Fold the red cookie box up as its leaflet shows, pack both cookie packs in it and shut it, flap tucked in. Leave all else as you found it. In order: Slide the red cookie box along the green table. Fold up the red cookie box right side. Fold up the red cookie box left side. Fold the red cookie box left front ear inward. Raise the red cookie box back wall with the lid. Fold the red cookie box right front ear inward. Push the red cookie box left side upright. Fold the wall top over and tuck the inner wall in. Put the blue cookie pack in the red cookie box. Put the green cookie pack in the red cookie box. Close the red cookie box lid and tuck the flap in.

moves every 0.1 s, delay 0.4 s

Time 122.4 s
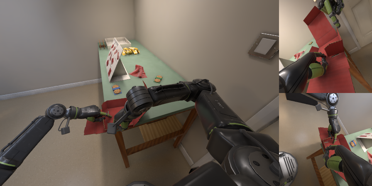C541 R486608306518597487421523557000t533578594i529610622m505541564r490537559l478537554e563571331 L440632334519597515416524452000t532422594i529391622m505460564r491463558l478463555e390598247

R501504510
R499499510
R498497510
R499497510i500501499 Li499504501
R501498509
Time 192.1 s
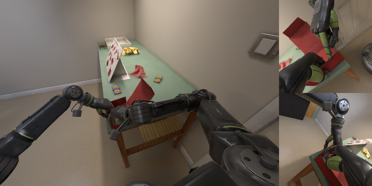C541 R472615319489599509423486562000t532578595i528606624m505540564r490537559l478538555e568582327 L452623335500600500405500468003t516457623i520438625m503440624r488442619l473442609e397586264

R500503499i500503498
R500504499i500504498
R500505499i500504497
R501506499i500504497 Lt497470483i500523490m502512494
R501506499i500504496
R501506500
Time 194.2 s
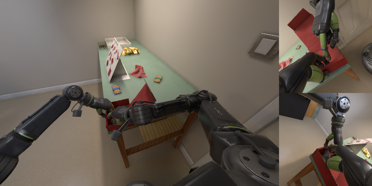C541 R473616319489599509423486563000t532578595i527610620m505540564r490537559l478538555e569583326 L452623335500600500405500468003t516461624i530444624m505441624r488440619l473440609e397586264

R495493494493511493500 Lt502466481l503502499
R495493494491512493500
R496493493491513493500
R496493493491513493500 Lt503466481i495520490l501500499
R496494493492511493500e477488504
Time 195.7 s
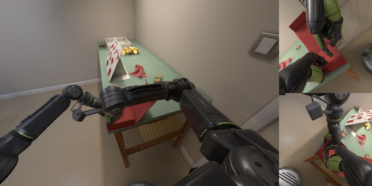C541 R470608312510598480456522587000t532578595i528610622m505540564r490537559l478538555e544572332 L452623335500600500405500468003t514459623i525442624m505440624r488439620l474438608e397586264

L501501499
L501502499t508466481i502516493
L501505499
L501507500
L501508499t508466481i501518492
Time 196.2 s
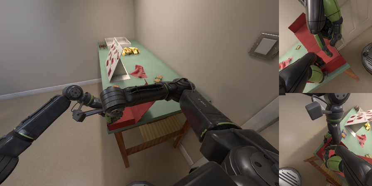C541 R470608312510598480455522587000t532578595i528610622m505540564r490537559l478538555e544571332 L452623335500600500405500468003t513459623i517441624m505441624r488440620l473437608e397586264

L501509499
hold
L501509498t507463478i499517493m499509496r499501500
hold
hold
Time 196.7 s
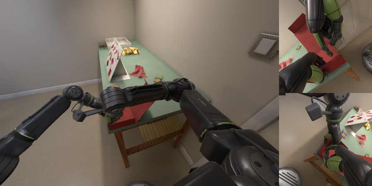C541 R470608312510598481455522587000t532578595i528610622m505540564r490537559l478538555e544571333 L452623336501600501405501468003t514459623i520441624m505441624r489440620l473437608e397586265

hold
hold
R499500500e498496501
R497500499
R496500499e496492501
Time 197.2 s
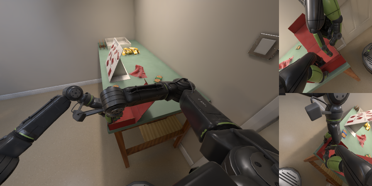C541 R470608312510598481455522587000t532578595i528610622m505540564r490537559l478538555e544571333 L452623336501600501405501468003t513458623i519441624m504440624r488439620l473437608e397586265

R496501500
R498503500e499495500
R500504499
R501504500
R501505500
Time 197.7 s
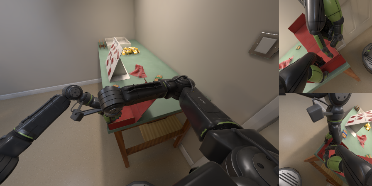C541 R468608312510598481455522587000t532578595i528610622m505540564r490537559l478538555e543569333 L452622336501600501405501468003t513458623i519440624m504440624r488439620l473437608e397586265

R501505500
R501506500i501501500
R501507501
R501508501
Ri502502499
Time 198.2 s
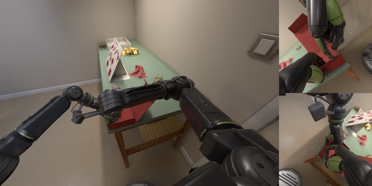C541 R467611312510598481455521587000t532578595i528609622m505540564r490537559l478538555e542569334 L452624336501600501405501468003t513458623i519440624m504440624r487439620l473437608e397586265

hold
hold
Ri502503498
hold
Ri503504498
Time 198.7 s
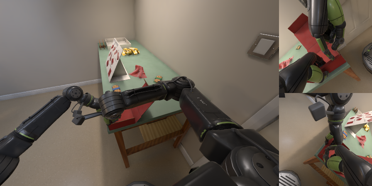C541 R467611313508598483455519587000t532578595i528608622m505540564r490537559l478538555e543569334 L452624337500600501405501468003t513458623i519440624m504440624r487439620l473437608e397586265

Ri502502499
Ri502501500
R501506500i502501500
R502503500 L501506500
R502500500 L501504500
R501496500i502502500 L502501499
R501491499 L502499499t506472485i501514495m501508497
R504486499i500502500 Lt502490496i500505498m500503499r500501500
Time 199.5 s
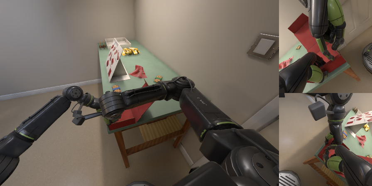C541 R467611313508598483455519587000t532578595i528608621m505540564r490537559l478538555e543570334 L452624336501600501405501468003t513458623i519440624m504440624r487439620l473437608e397586265

R508485498i499499500e506486502 L501498498t500501500i500499500m500499500r500499500l500499500
R512485499i498499500 L501498498t500503500i499497500m499497500r500497500l500497500
R514486500 L501498499t500505500i499496500m500495500r500495500l500494500
R513489500i499500500e513490501 Lt501519500i500485500m500488499r500488501l500488501
R510492500 L501497500t502519500i501487500m500490500r500491501l500491501
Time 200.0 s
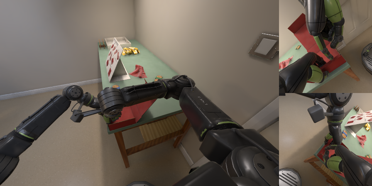C541 R468608312510598481455522587000t532578595i531611621m505540564r490537559l478538555e543567333 L452623335500600500405500468004t513458623i520440625m504439625r487439620l473437608e397586264

R505496500 Lt502513501i502494501m500495501r500495501
Re502496500 Lr500499500
hold
hold
Li500501500
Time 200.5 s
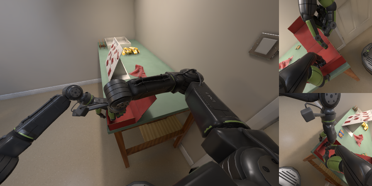C541 R474601312510598481455522587000t532578595i529610621m505540564r490537559l478538555e549561333 L452622335500600500405500468032t514474623i519427625m504428624r487428621l472426609e397585264

hold
L501499498
hold
L500499498
hold
hold
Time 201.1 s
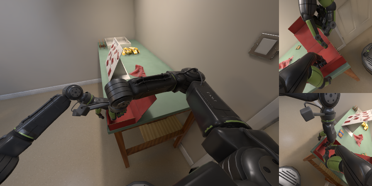C541 R475602312510598480455522587000t532578595i529610621m505540564r490537559l478538555e549560333 L453622335500600500405500468036t515479624i521428626m504428626r487427621l472426609e397585264

hold
R503493501 L500493499i500499500m500499500r500499500l500499500
R506485504501501501500 L500486499t500501500
R510476507503502501500e512477499 L500477498l500499500e500496502
R514469509504503501500e517469498 L500472498t500502500i500498500m500498500r500498500l500498500e498486505
R518462512505504502500 L501471499i500499500
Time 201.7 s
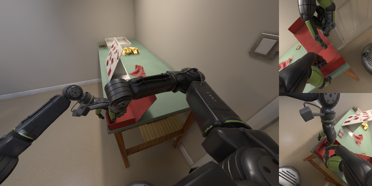C541 R475602312510598480455522587000t532578595i529610621m505540564r490537559l478538555e549560333 L453622335500600500405500468036t515479624i521428626m504428626r487427621l472426609e397586264

R520460515505505502500e527469493 L500475500t500503500i500497500m500497500r500497500l500497500
R521461518504505502500 L501482500500499500500
R520462520504505502500 L501486502500497500500t500505500i500495500m500495500r500495500l500495500
R520470520504505501500 L500488505500493500500
R520479519504505501500e522493492 L499488508500490500500t500505500i500495500m500495500r500495500l500495500
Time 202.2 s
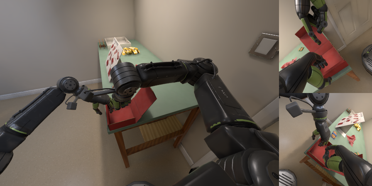C541 R481588317507599486459516590000t532578595i529610621m505540564r490537559l478538555e557549333 L452610335500600500405500468039t515480624i521426626m504426626r487425621l472423609e396580266

R520487520503505501500 L499489509500488500500t500506500i500495500m500495500r500495500l500495500
R520492522503505501500 L499490510500487500500
R520494525503505501500 L499490512500485500500t500507500i500493500m500493500r500493500l500494499
R520495526502506500500 L499491513500484500500i500495500m500495500r500496500l500497500
R519496527502507500500 L499493513501484500500t500508500i500492500m500492500r500493500l500493498
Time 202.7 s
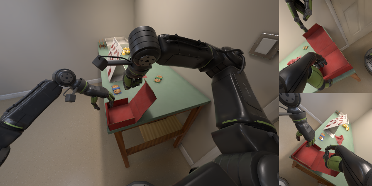C541 R491571328503600492466508594000t532578595i529610621m505540564r490537559l478538555e570539328 L452603337500600500408500461049t515485624i521421626m504421626r487420621l472418609e396576267

R518496528502507500500 L499494512501484500500t500505500i500496500m500495500l500496499
R518496529502506500500 L499495511500484500500t501506500i500494500m500494500r500493500l500495498
R518497529502506500500 L499497510500485500500t501505500i500495500m500495500r500494500l500495498e502493503
R518497529502507500500 L499499509501485500500t500505500l500496498
R518497529502507500500 L499499509501485500500t500505500i500496500m500496500r500496500l500496498
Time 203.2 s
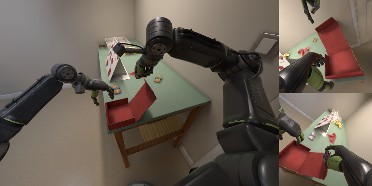C541 R502567343501600497478503597000t532578595i529610621m505540564r490537559l478538555e581542324 L452598345500600500424500435068t514494624i521412626m504412626r487412621l472409609e396572269

R517498528502507500500 L499500509500484500500
R516499527501507500500e503500498 L500500510500483500500t500503500i500496499m500496499r500497500l500495498
R516501527501508500500 L500501510500483500500
R515504527501508500500 L500501511500482500500t500503500i500497500m501497500r500497500l500496498
R515509529501508500500 L500501511501482500500
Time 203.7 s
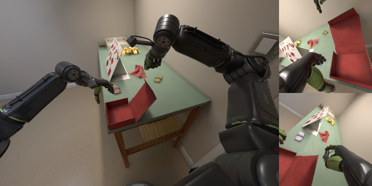C541 R513566360500600499490501600000t532578595i529610621m505540564r490537559l478538555e586544322 L451597351500600500446500416084t515503624i521404626m504404626r487403622l472405607e398570270

R515514530500509500500 L500501511501482501500t500503500i500498500m500497500r500497500l500498499
R516519531500510500500 L501501511500482500500m500498500
R517523532501510500500 L501501510500481500500t500502500i500498500m500497500r500497500l500498499
R517526532501510500500 L500501509500482500500i500498500
R516528532501510499500 L500501508500483500500t500502500i500498500m500498500r500497500l500498499
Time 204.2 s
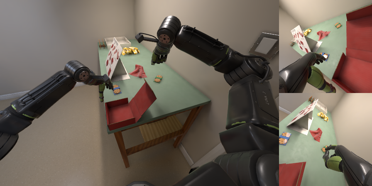C541 R521569377500600500505500600000t532578595i529610621m505540564r490537559l478538555e587545322 L451598358501600500477500403094t515508624i521399625m504399625r487399622l472400604e402568274

R514528530501509499500e490507506 L500501508501484501500
R512527527501508500500 L500501508501485501500t500502500i500499500m500498500
R511525524501508500500 L500501507500487500500
R509524521501508500500 L501501506500488500500i500499500r500499500l500499499
R508520518501507500500 L501500504500490500500e513494506
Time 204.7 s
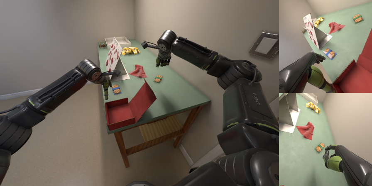C541 R531582395500600499524501597000t532578595i529610621m505540564r490537559l478538555e584551324 L452599364501600500511499401096t515510624i521396625m504396625r487395622l472397603e409567278

R507517514501505500500 L500499503500492500500
R505512510501503500500 L499499502500495500500l499498499
R503507506501502500500 L500500501500497500500
R501502503
hold
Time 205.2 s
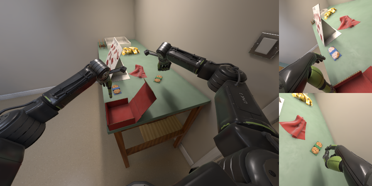C541 R537597409500600499538501593000t532578595i529610621m505540564r490537559l478538555e578555327 L452601368500600500535500406096t515512623i521395625m504394626r487393622l473398603e417565282

L499499498501500500500
hold
hold
hold
hold
